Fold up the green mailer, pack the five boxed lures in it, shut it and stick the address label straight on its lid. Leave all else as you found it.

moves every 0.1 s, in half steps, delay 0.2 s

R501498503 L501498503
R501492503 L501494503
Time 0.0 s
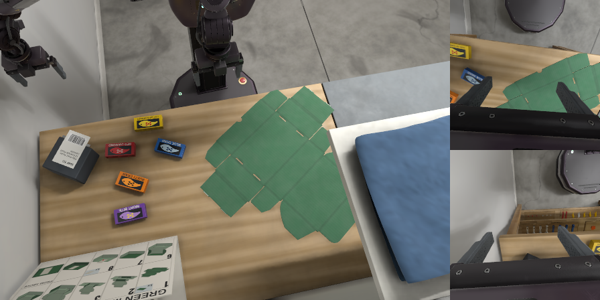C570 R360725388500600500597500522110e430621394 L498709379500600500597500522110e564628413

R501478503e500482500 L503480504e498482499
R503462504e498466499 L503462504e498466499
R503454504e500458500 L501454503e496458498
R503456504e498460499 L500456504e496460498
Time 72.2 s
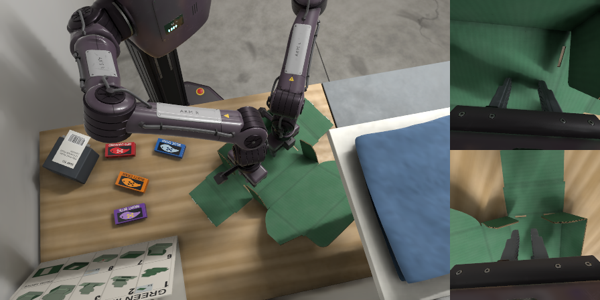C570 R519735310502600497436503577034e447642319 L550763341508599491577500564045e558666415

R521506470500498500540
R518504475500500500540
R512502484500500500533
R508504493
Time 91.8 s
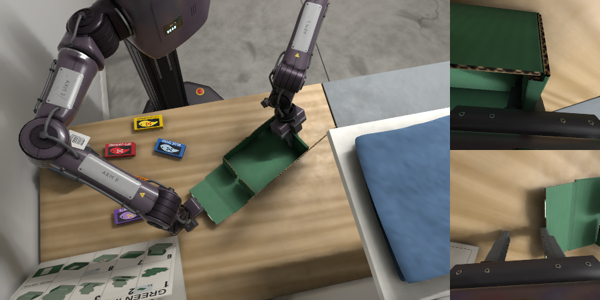C570 R479758287525595521573468560053e405663313 L562761346531588463577500564010e570668434

R525494521514498485500
hold
hold
R501500503
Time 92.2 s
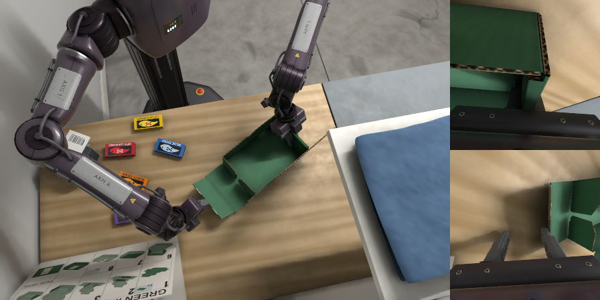C570 R484756291538587532567450555055e403665313 L562761346531588463576500564010e570668433

hold
R503498504
R511494514504500495500
R520490523508502488500
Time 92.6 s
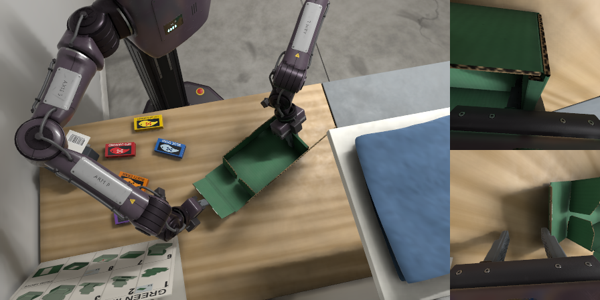C570 R484755291538586532567450555055e403665313 L562761346531588463576500564010e570668433

R524494525507502490500
R525498523
R521508517494498508500
R517512515485498517500
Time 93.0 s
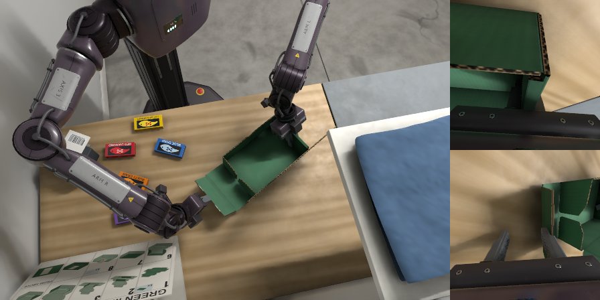C570 R488754295544583536564444552054e402666313 L562761346531588463576500564010e570668433

R520482518482502514500
R526448524482506505500
R536438531483506503500
R544446539484504506500e517474497
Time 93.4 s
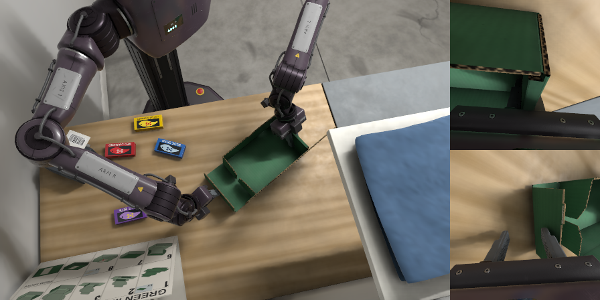C570 R493750298537589525569455556055e402664313 L562761346531587463576500564010e570668433

R554464545488502503500e529478494
R557478547491502500500
R554492545492502498500
R545502539493502497500
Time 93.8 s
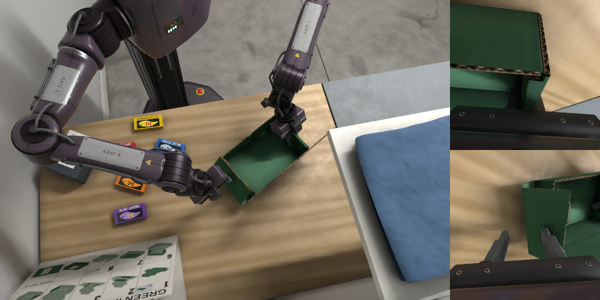C570 R503741307536592515572462558055e407660312 L562761346531587463576500564010e570668433

R537510529494504495500
R531514519493504492500
R525518512490504493500
R523520509487504496500
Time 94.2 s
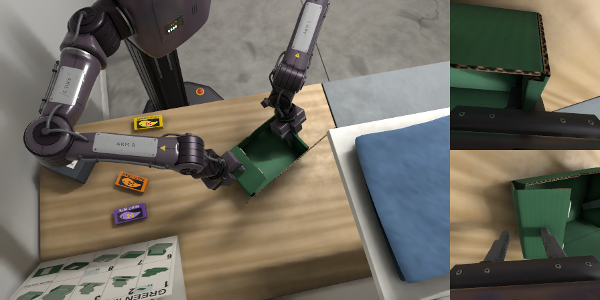C570 R512743314541591508572462558055e411661312 L562761346531587463576500564010e570668433

R521524503481506498500
R519526498479506499500
R516526494473506505500
R513526491469506510500e556496498
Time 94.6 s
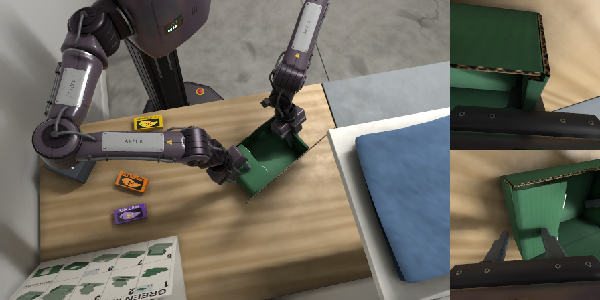C570 R517747315543590495573468560055e416663311 L562761346531587463576500565010e570668433

R511524490469504510500e560492500
R512520488469504510500
R510516487470502512500
R508510488472502511500
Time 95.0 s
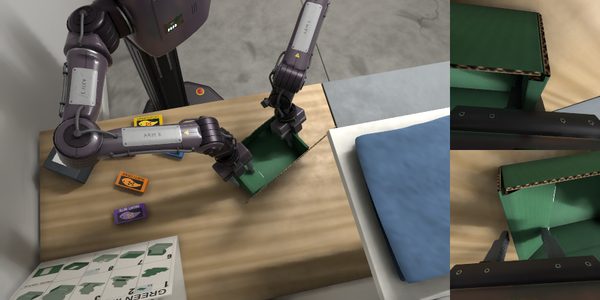C570 R519752313537589473577487563055e428662311 L563761346531587463576500565010e570668433

R503506493483502507500
hold
R499502497
hold
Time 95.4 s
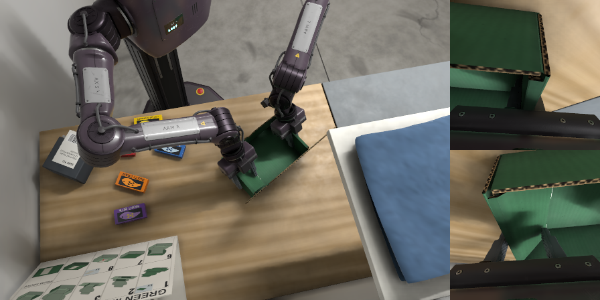C570 R521753312532587462578500563055e436662312 L563761346531587463576500565010e570668433

hold
R495506496499500502460
R491510491499500502460
R489514490500500500460
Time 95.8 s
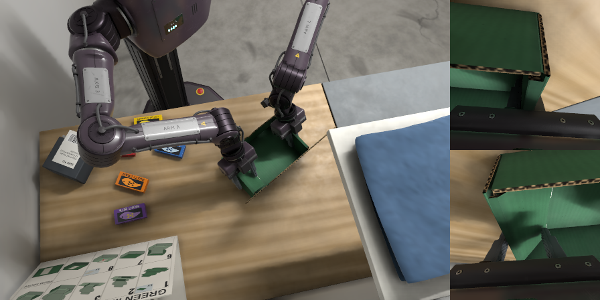C570 R520754312531587462578500563055e436662312 L563761346531587463576500565010e570668433

R489516490500500500461
R492514494
R492516494
R494522495
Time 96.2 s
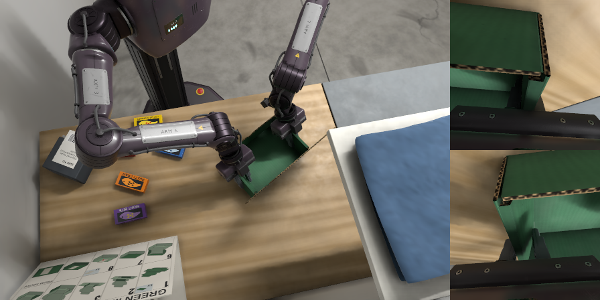C570 R519756310533587462577498563021e433663312 L562761346531587463576500565010e570668433

R494530495
R494534495
R495538496 L500518500
L500518500497500496500
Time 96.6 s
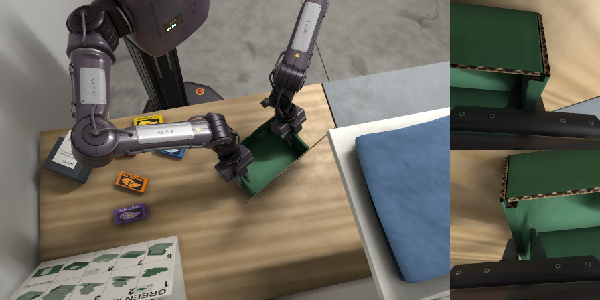C570 R519756310534586462577497563015e432664311 L562761346531587463576500565010e570668433

R496538498
hold
hold
hold
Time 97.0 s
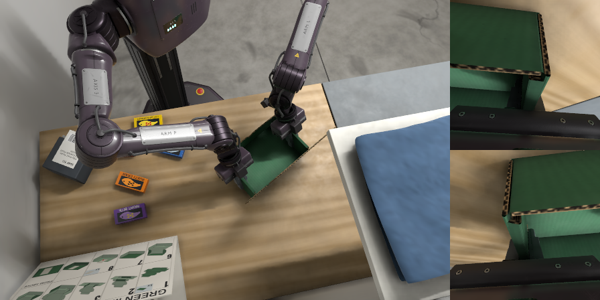C570 R518760309531587461578500563010e434665312 L562761346531587463576500565010e570668433

hold
R500506500496500503495
R500506500495500506495
R500506500496500505495
hold
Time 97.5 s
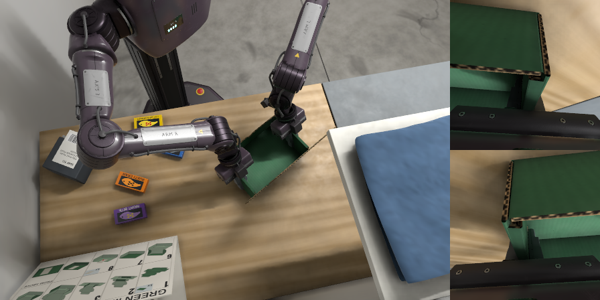C570 R518760309530587460577502563010e435665312 L562761346531587463576500565010e570668433

hold
R500510500e521496501
R500516500e522498506
R500522500e518510504
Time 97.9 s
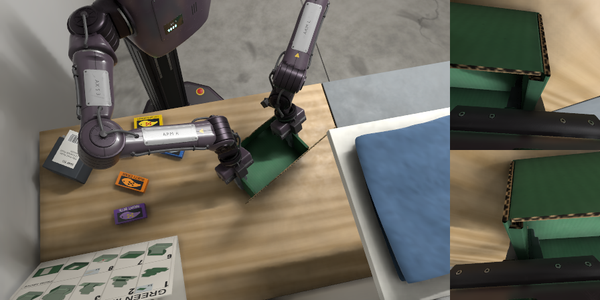C570 R518760309531587461577502564009e435665312 L562761346531587463576500565010e570668433

R498530499
R498536499
R498540499
hold
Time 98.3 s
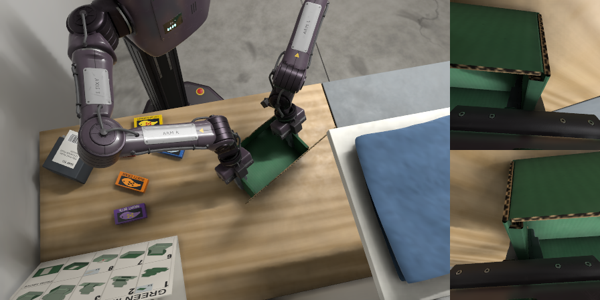C570 R518760309531587461577502564009e435665312 L562761346531587463576500565010e570668432

hold
R498540499496502505514
R498540499497502505504
hold
hold
